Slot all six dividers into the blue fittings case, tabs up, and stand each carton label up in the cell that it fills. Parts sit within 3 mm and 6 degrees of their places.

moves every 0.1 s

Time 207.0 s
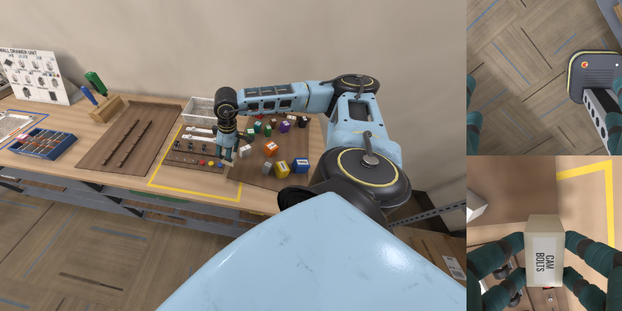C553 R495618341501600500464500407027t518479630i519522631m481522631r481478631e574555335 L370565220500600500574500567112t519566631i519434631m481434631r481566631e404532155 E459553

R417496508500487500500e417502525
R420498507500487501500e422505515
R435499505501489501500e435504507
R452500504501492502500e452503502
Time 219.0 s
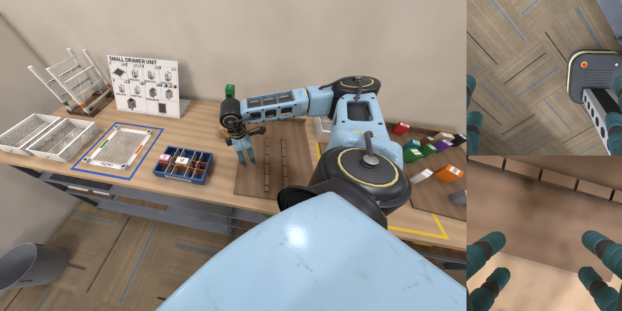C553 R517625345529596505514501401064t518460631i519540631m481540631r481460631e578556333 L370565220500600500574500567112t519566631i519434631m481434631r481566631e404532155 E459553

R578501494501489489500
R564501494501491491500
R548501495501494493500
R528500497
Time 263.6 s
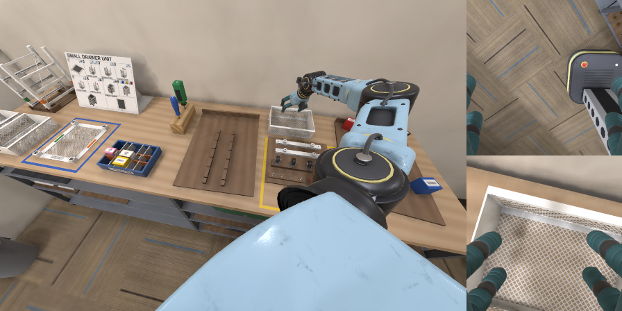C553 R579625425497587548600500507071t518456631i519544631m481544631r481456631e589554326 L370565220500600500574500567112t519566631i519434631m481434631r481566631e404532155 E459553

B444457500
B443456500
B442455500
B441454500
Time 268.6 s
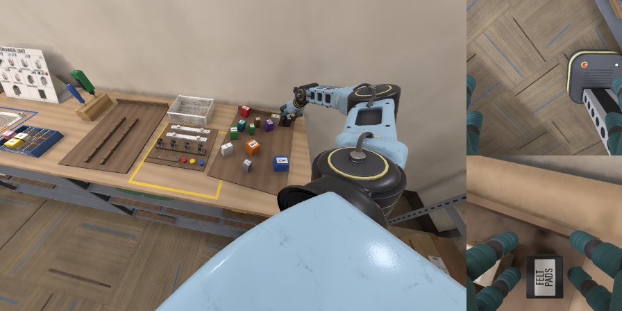C553 R578637424498588548600500504043t518471631i519529631m481530631r481470631e586558328 L370565220500600500574500567112t519566631i519434631m481434631r481566631e404532155 E459553

hold
hold
Rt500506500i500494500m500494500r500506500
Rt500503499i500496499m500496499r500504499
Rt500510497i500485496m500485496r500516496
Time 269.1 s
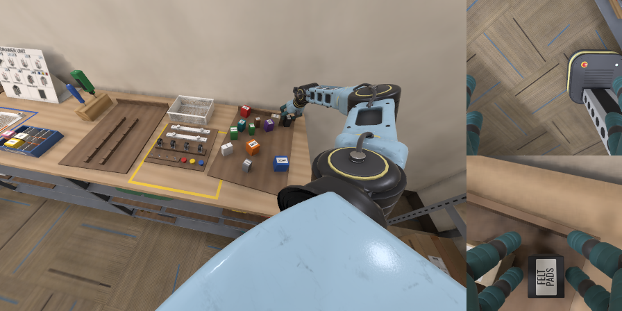C553 R578637424498588548600500504036t518474631i519526631m481527631r481473631e586557328 L370565220500600500574500567112t519566631i519434631m481434631r481566631e404532155 E459553

Rt500505500i500495500m500495500r500505500
Rr500503501
Rt500501502i500500502m500503501r500497501
Rt500504499i500492498m500491498r500509498
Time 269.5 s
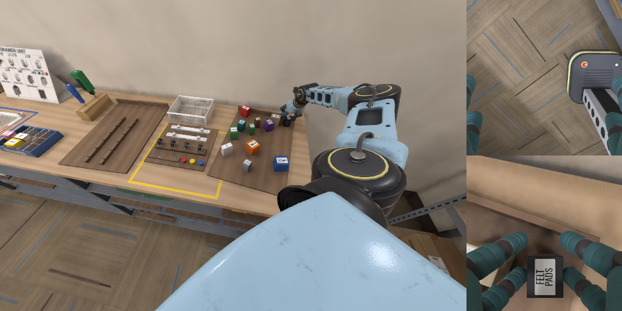C553 R578637424498588548600500504026t518479631i519521631m481524631r481477631e586557328 L370565220500600500574500567112t519566631i519434631m481434631r481566631e404532155 E459553

Rt500513495i500479492m500477492r500523492
Rt500519491i500471485m500467485r500532485
Rt500513494i500480489m500471487r500528487
Rt500490504i500515506m500497500r500502500
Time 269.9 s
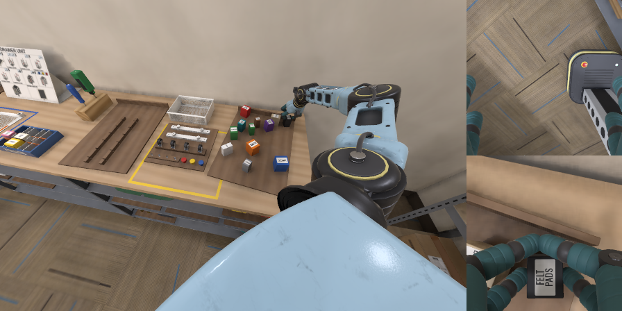C553 R578637424498588548600500504000t518491626i519502624m481522631r481479631e586557328 L370565220500600500574500567112t519566631i519434631m481434631r481566631e404532155 E459553

hold
R500496499m500496501r500503501
R500486499m500494500
R498471498m500493500r500505500
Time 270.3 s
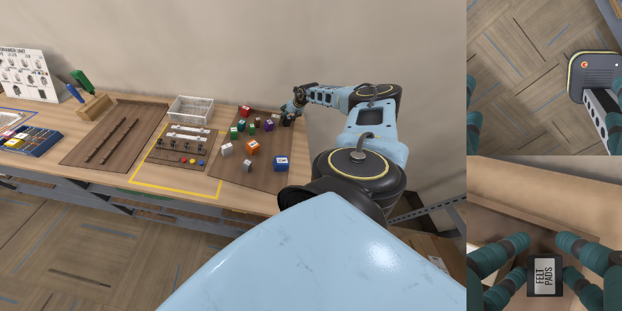C553 R578636424498588548600500504021t518481631i519518630m481523632r481477632e586557328 L370565220500600500574500567112t519566631i519434631m481434631r481566631e404532155 E459553

R488453494500497500500m500492499r500506499
R475443488500492500500r500507498
R456448479500486500500m500492498r500508498
R439463472500480500500m500492497
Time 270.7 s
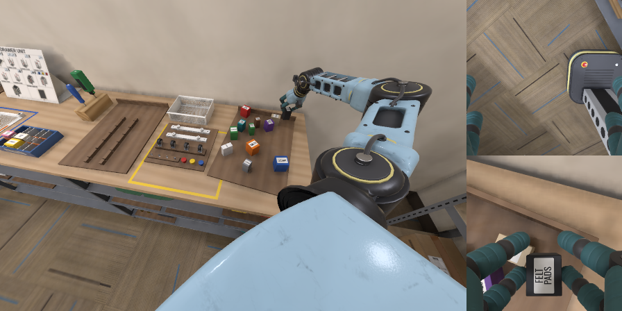C553 R571620421495587548599500512022t518480631i519519631m481522633r481477632e592553323 L370565220500600500574500567112t519566631i519434631m481434631r481566631e404532155 E459553

R428479467500476500500m500491497r500509497
R422491465500474501500r500510497
R421497464500473501500m500490497
R420499464499473501500r500511496
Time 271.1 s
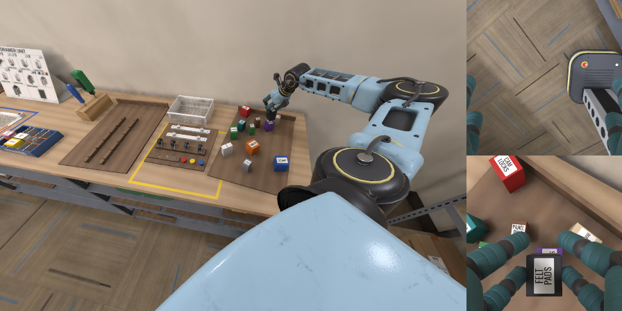C553 R546615410482587545592499539023t518480631i519519631m481522632r481477632e594551321 L370565220500600500574500567112t519566631i519434631m481434631r481566631e404532155 E459553

R420499463499473501500m500489496
R419500463499473500500r500512496
R419500464499473501500m500488495r500512496
R419500464499473501500r500513496
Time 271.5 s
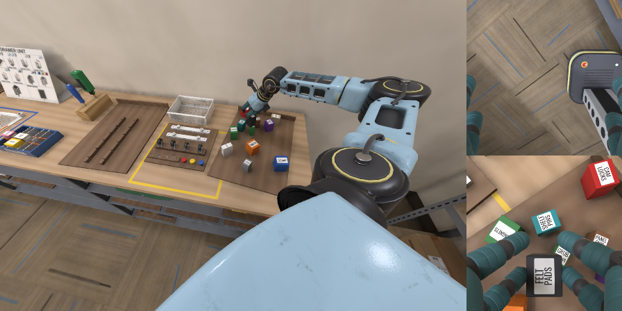C553 R522615400470587538578499562023t518480631i519519631m481522632r481478632e590553325 L370565220500600500574500567112t519566631i519434631m481434631r481566631e404532155 E459553

R420499464499474501500m500487496e471506523
R420499464500474501500r500514496e466504524
R421499464500474501500m500486496
R421499465500474500500r500515495
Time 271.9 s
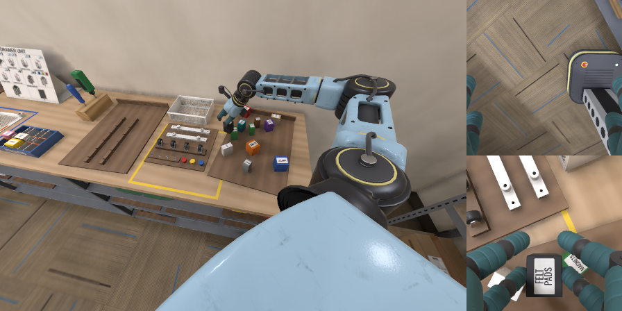C553 R491615386459588525552500585023t518480631i519519631m481522631r481478632e579555333 L370565220500600500574500567112t519566631i519434631m481434631r481566631e404532155 E459553

R423499465500474500500m500485495
R426499467500475501500r500516495
R439499472500480501500m500484495
R455500479500485501500r500517494
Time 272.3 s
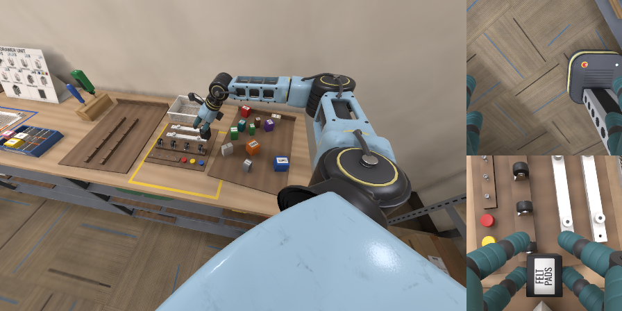C553 R468615376454588514529500596023t518480631i519519631m481522631r481478631e562557340 L370565220500600500574500567112t519566631i519434631m481434631r481566631e404532155 E459553

R475499488m500483495
R490499494r500518494
Rm500482494
Rr500519494
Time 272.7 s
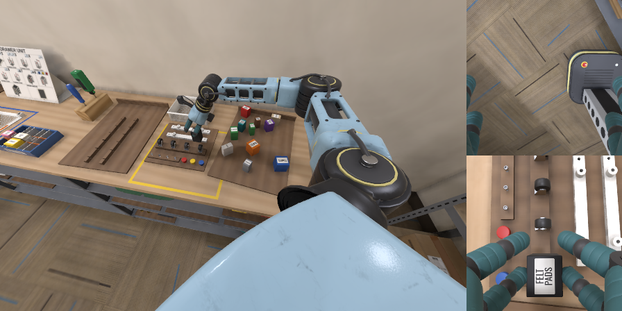C553 R459615372453588509519500598023t518480631i519519631m481522631r481478631e557558341 L370565220500600500574500567112t519566631i519434631m481434631r481566631e404532155 E459553

Rm500481494
hold
Rm500480494r500520493
hold
R502500500m500479493r500521493
